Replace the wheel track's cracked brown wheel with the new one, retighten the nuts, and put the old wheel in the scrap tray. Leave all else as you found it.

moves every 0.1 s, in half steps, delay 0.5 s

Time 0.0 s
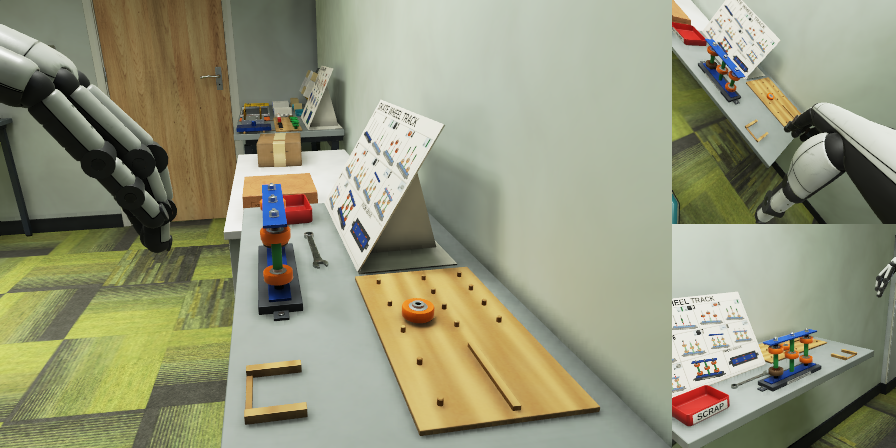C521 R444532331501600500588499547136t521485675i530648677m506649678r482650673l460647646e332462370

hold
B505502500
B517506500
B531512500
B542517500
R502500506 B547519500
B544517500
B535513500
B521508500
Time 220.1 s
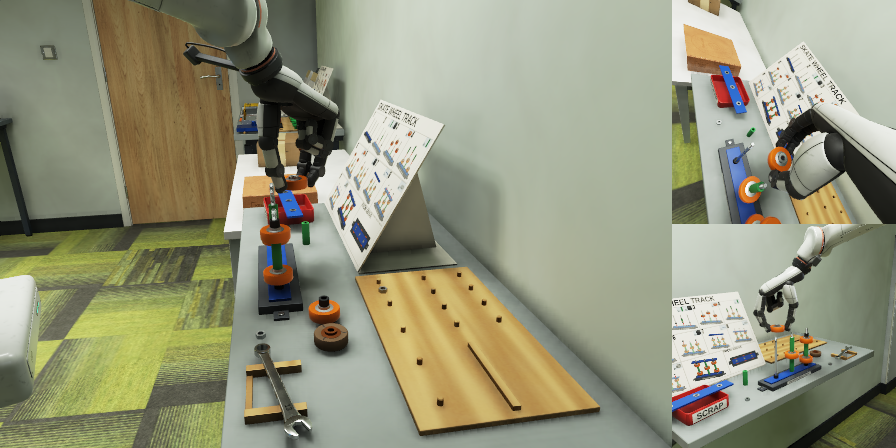C521 R479552453499600498566502575040t522536677i534597678m509597678r485560580l469559572e368463396

R498508501
R499500498500500500500
R499498498
hold
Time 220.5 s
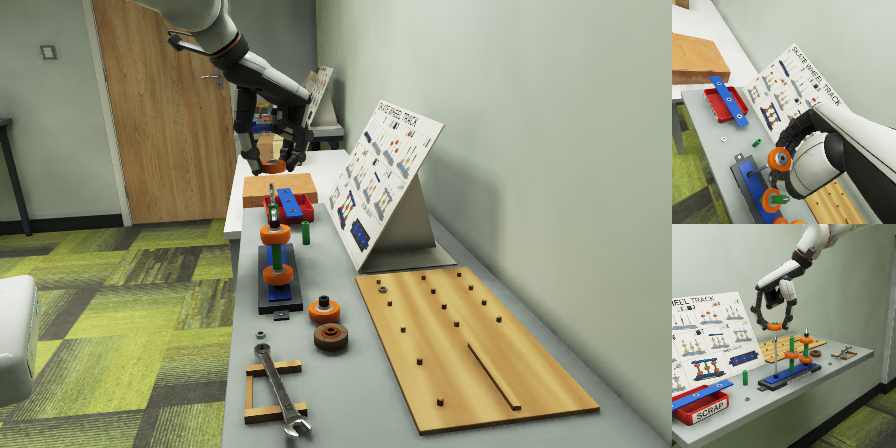C521 R470549462499600499578502563040t522536677i534597678m509597678r485560580l469559572e358462394

hold
hold
hold
hold
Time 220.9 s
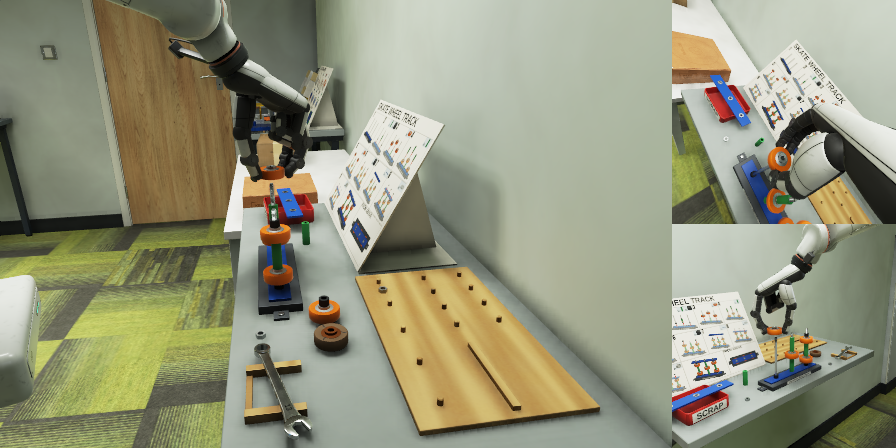C521 R470551463498600499578502562040t522536677i534597678m509597678r485560580l469559572e358462395

R499498496
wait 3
R498502497
R498506497
R498506497
R499504498
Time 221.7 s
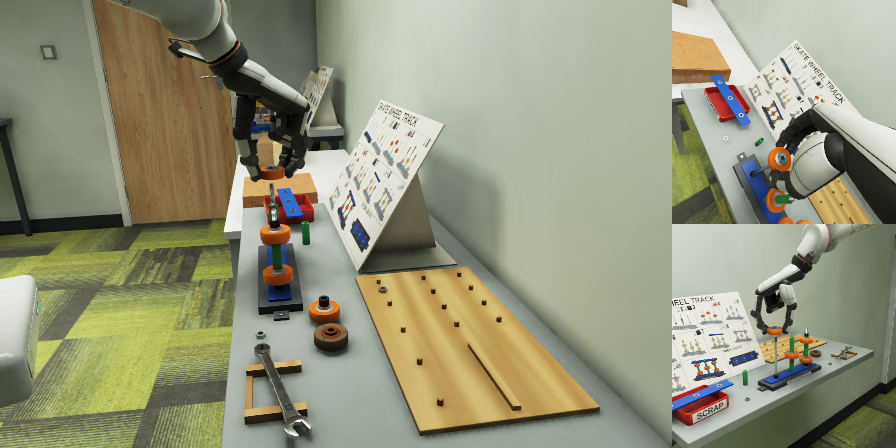C521 R470551462498600499578502562040t522536677i534597678m509597678r485560580l469559572e358462395

R499504498
R499506498
R499506498
R499504498
hold
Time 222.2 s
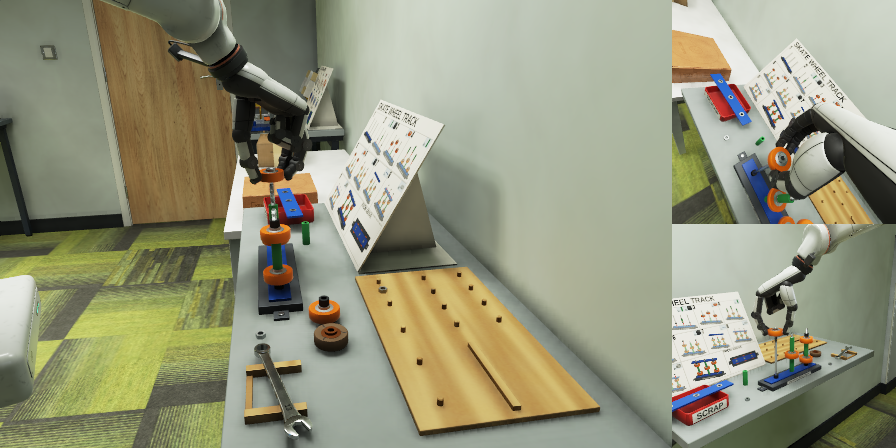C521 R470552462498600499578502562040t522536677i534597678m509597678r485560580l469559572e358462395

hold
Rt500514497i500494499r500501499
hold
R499502498
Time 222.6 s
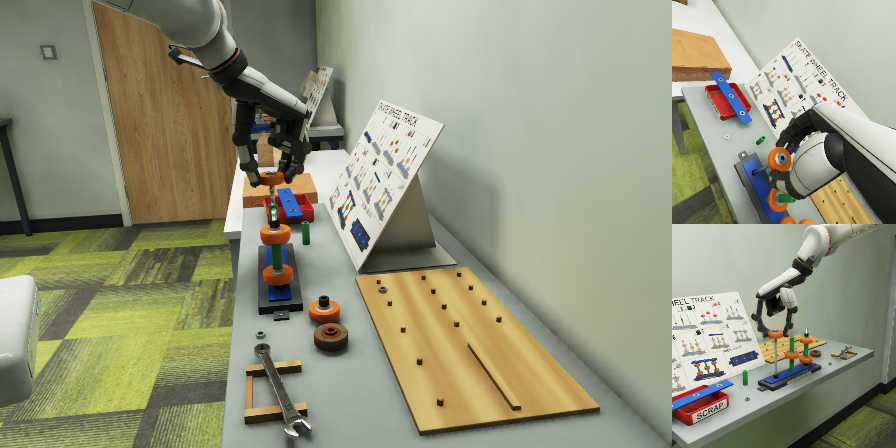C521 R470554462498600499578502562040t522536677i534597678m509597678r485560580l469559572e358462395

R499518498
R499538498
R499550498
R499552498
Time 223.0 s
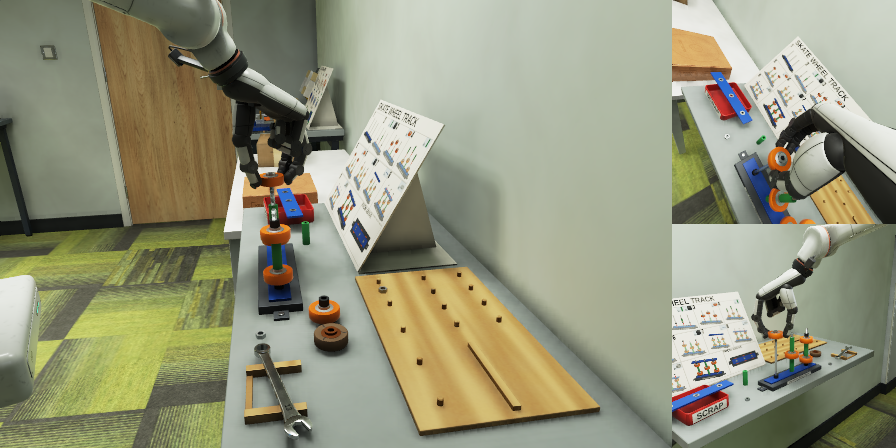C521 R470554462498600499578502562040t521536677i534597678m509597678r486561580l469559572e358462395

R499554498
R499552498
R498552497
R498552497
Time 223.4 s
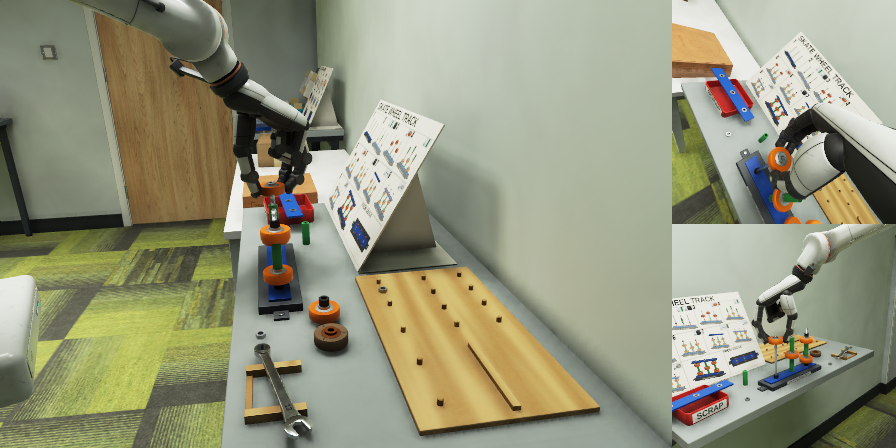C521 R470560462498600499578502562039t521536677i534597678m509597678r486561579l469559572e360462395

R497546500
R497540500
R498530497
R499520498
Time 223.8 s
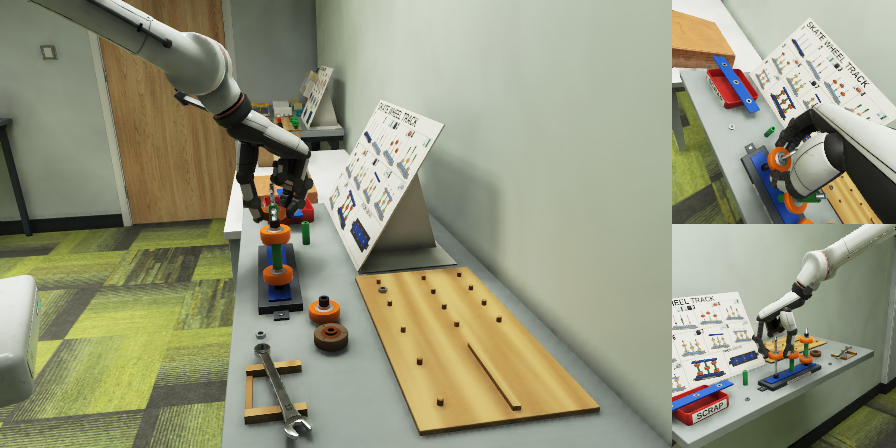C521 R470572462498600499578502563039t521536677i534597678m509597678r486561579l469559572e364463397

R497508500t502514497m499491497
hold
hold
hold
